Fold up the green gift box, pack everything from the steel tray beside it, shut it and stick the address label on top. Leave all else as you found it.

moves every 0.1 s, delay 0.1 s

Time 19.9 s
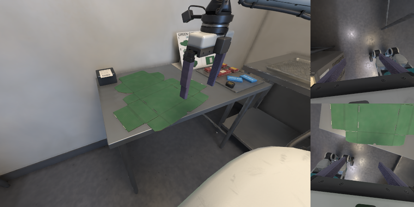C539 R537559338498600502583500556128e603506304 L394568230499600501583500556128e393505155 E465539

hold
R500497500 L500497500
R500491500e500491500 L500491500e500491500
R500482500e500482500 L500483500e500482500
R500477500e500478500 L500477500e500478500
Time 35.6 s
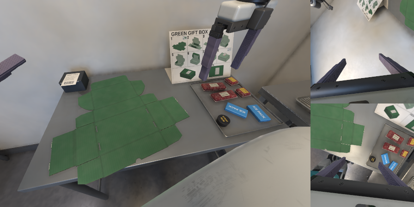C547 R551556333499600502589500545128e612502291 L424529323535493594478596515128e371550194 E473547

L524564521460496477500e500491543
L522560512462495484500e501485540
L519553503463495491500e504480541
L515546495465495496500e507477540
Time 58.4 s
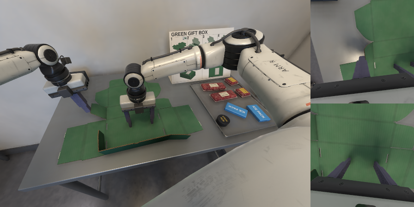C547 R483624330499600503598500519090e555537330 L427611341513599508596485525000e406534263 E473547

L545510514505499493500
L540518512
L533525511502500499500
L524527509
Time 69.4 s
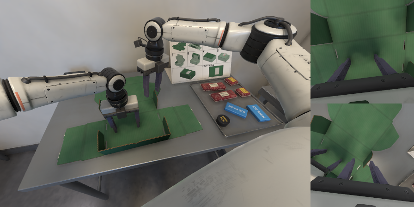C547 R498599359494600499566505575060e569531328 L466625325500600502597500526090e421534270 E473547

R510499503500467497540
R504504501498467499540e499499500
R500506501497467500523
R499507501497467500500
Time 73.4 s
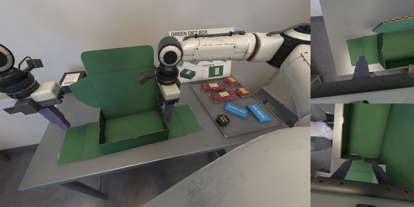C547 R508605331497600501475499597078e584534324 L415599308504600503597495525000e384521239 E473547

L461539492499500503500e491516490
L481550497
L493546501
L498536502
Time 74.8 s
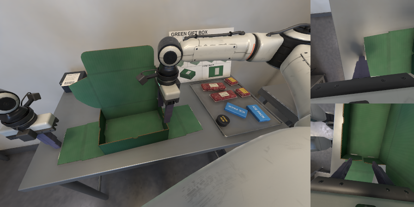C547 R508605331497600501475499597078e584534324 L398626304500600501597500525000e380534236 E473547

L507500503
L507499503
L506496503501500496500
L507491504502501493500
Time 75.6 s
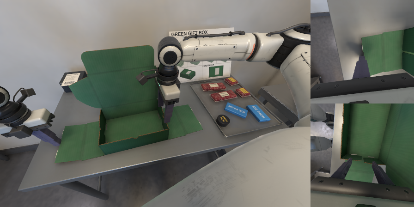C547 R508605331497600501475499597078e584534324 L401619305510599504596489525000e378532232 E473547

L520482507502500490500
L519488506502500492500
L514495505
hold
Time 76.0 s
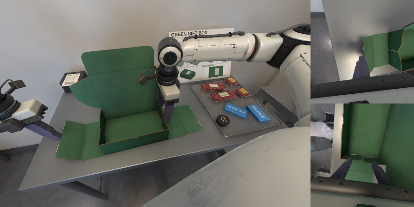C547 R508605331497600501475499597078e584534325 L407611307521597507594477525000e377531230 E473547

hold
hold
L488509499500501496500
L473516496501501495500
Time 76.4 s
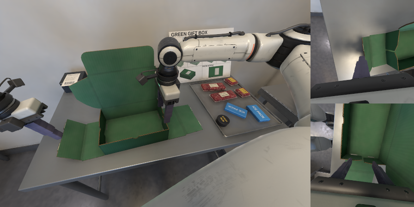C547 R508605331497600501475499597078e584534325 L407611307522597507594476524000e377533229 E473547

L473526496501500496500
L484532498501499497500
L497526500501500497500
L506514503501500495500e500505500
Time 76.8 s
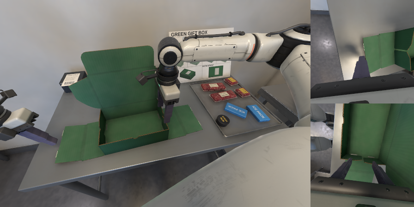C547 R508605331497600501475499597078e584534324 L397622304529595509592470524000e376540226 E473547

L513502505503500489500
L516494505504500484500
L518491505504500483500
L524490507504500484500
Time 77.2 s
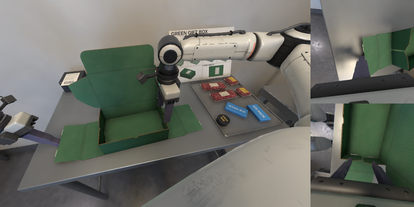C547 R508604331497600501475499597078e584534324 L402621306545588513586453522000e375543224 E473547

L526491508503500487500
L521490508502500490500
L519488507502500492500
L519484507501500495530
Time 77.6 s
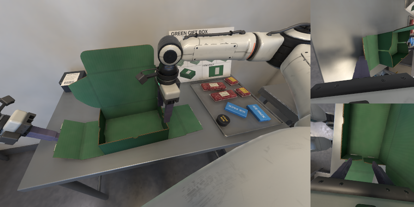C547 R508604331497600501475499597078e584534324 L412616308560578517576437519000e375546224 E473547

L521479507
L524475508499500501540e501485505
L522479508499500503540e502484508
L518487507499500505535e502485508
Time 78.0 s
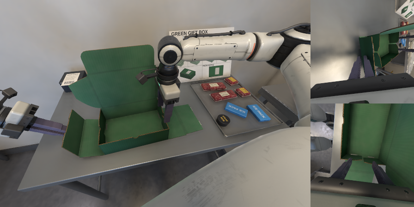C547 R508605331497600501475499597078e584534324 L421607311561577517575436519034e376541226 E473547

L518492507498500507500e504487511
L521495507498500507500e505489512
L528497509498500505500e507492515
L533500510498500503500e509494518
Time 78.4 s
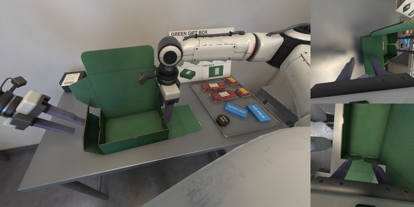C547 R508605331497600501475499597078e584534324 L430603313554583516580444520058e378537231 E473547

L531505509498500503500e510495519
L525508508498500505500
L520511507498500507500
L517512506498501508500
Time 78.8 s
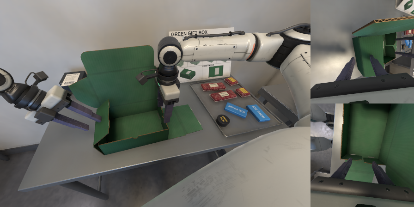C547 R508605331497600501475499597078e584534324 L443603316549586514583449522059e382534239 E473547

L509509503498501506500
hold
hold
hold
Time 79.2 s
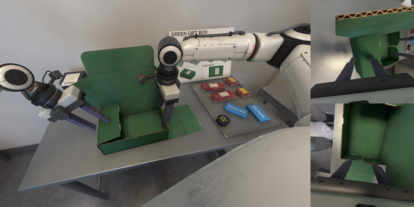C547 R508605331497600501475499597078e584534324 L446605317544589513586454522058e384532242 E473547

L503511502497500508500
L506519503495500515500
L505523504495500519500
R503512500 L501524505495500520494e531486530
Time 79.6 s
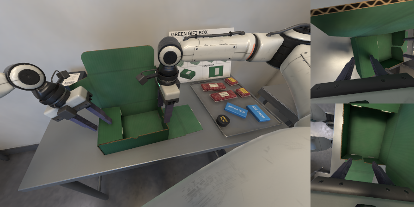C547 R508605331497600501475499597078e584534324 L448610317531595509592468523058e391529250 E473547

R502501500 L498523504495500519500
R500487499499502500460 L498522504495500517489
R487475491500507505460 L496519503497500513500
R474470482502513511460 L496516501498500508460
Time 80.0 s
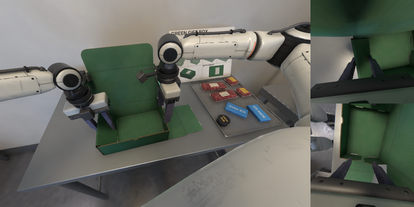C547 R508601330496600500477499597080e584532323 L447618318505600502597494524047e403526259 E473547

R462479474503518517460e500492499 L494511500499499504460
R455490469504523521460e497497501 L495505499500500501490
R451496468503524522460e487501505 L493504498500500501492
R448498471503523521460 L492503498500500501493
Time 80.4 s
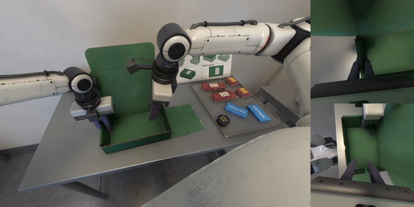C547 R491593318471595511509491599040e581530325 L445621318501600501597499525014e404527260 E473547

R445499476503522520500 L494501499500500501483
R444500479503520520500 L496500499
R444501481503519519500
R445502483502518517500e433516502
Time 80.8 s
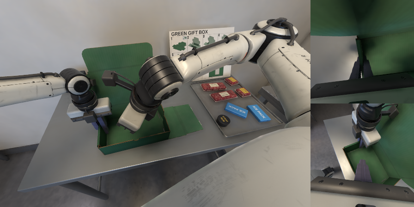C547 R467592308451583528542494591000e558534329 L443622317500600501597500525009e403527260 E473547

R451507488502513513500e442515497
R462511494501508508500
R480509499501504504500
hold
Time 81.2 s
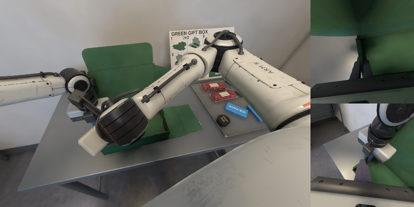C547 R448595303444573539558500582000e539540327 L443622317500600501597500525009e403527260 E473547

hold
hold
R500501500
hold
L500499500
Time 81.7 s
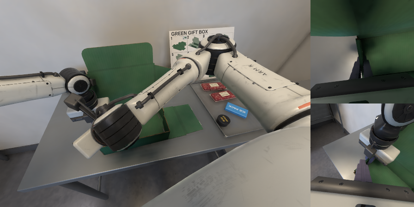C547 R448595303444573540558500582000e539540327 L443622317500600501597500525009e403527260 E473547

L500498499
hold
hold
hold
R500508501 L500502500500500500509
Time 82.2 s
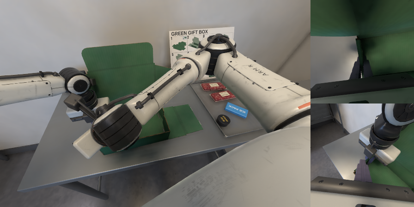C547 R448596303444573540558500582000e539540327 L443621317499600501597500525009e403527260 E473547

R501515501 L500503500
R500516500499501500500 L500504500
R500513499 L499504500
R500512500500500500500 L499505500
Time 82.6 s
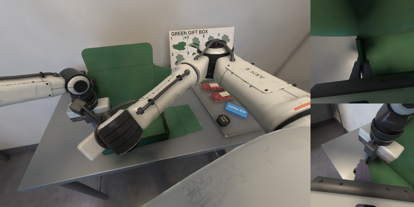C547 R448600303444573540559501581000e539544327 L443622317500600501597500525010e403527260 E473547

R500516500 L498506500500500500515
R500517500 L498506500500500500503
R501518501 L497503501500500500497
R502518501
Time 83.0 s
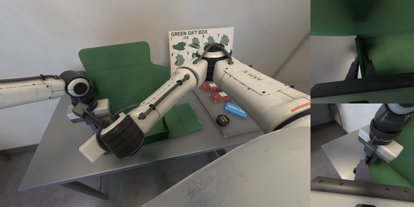C547 R447601304442570541558501581000e539545328 L442623318500600501597500525025e402528260 E473547

hold
L499501501500500500496
hold
L498501500499500500494
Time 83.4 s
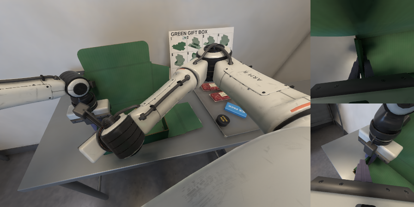C547 R447601303441570541558501581000e539545328 L442623318500600502597500525013e402528260 E473547

hold
L500501501500500500497
L500500501500500500503
hold
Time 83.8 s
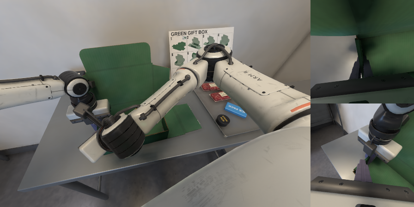C547 R447601304442570541558501581000e539545328 L442623317500600501597500525009e402528260 E473547

hold
R502519501 L499500500
R502520501 L497501500
R502521501
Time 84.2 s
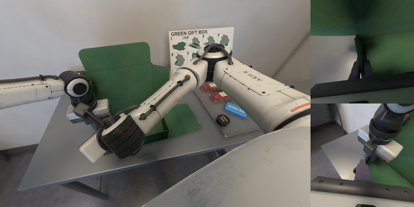C547 R447601304441570541558501581000e539546328 L442623317500600501597500525012e402528260 E473547

hold
hold
hold
hold
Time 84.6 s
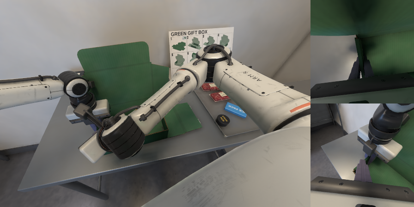C547 R447601304441570541558501581000e539546328 L442623317500600502597500525013e402528260 E473547

L498502502
L498502503
L498502503
hold
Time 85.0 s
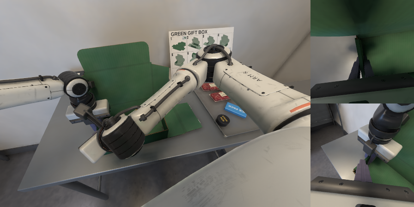C547 R447601304441570541558501581000e539546328 L441623318500600501597500525013e402528260 E473547

hold
R503517501 L499501501500500500488
R505505501e500492501
R510492501497501495500 L500501501
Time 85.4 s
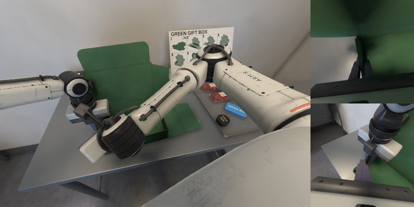C547 R447601304442570541558501581000e539544328 L442623318500600502597499525013e402528260 E473547

R525481507495505494500 L499501501
R540477514491509493500
R552486520488512492500e546484504 Le500500500
R558495523487514491500e553488501 Le500499500
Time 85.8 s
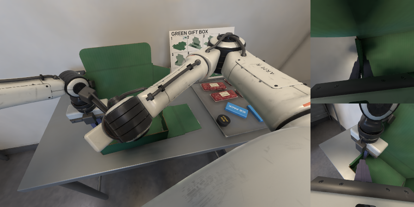C547 R461594307452579538566504575000e553537329 L442623317500600501597500525009e403528259 E473547

R561499524486515490500e554492497 Le500500500
R561499524486516489500e552495493 L500501500500500500500
R560500524486515489500e550495489 L501502500499500502500
R560501524486514490500 L501503500499500504500
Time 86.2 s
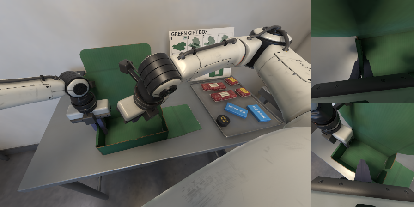C547 R487593318472592528582507557000e577535326 L442624317500600501597500525009e403528260 E473547

R560502526488514491500
R559504526489513492500
R559506526489512492500
R559506526489511492500
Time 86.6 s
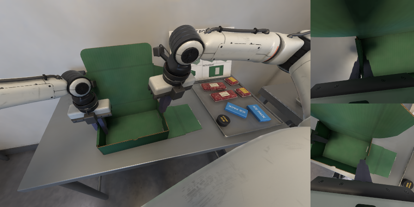C547 R513594329488598514592506538000e597536317 L442623318498600501597501525009e404528260 E473547

R558509525491510492500
R557513523493508494500e526502479
R557521520496505496500e529502475
R554529516
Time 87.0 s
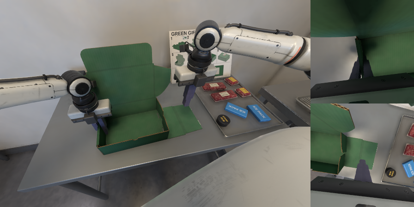C547 R539599339498600502597502525000e610538307 L442624318499600501597501525009e404528260 E473547

R541539511
R526543508
R511539505
R502531502
